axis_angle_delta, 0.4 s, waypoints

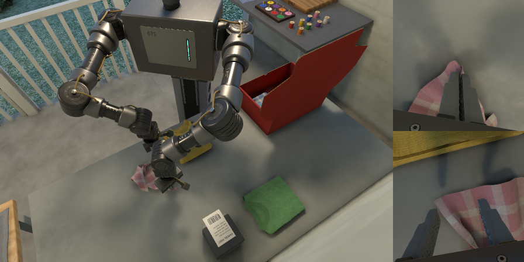R 395 -33 823, -3 3 -100, 70 71 0, 50. L 539 79 826, -3 -5 -100, 85 -52 0, 2. Base. Camera 866 322 1777, -55 -18 -82, -25 97 -5

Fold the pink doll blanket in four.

right position: 0.1 0.3 -2.3; rotation: -0.18 -0.36 0.91 2.3
left position: -0.4 -0.4 0.0; rotation: -0.41 0.78 0.48 0.5; gripper: 0.0
base: 0.0 0.0 0.0
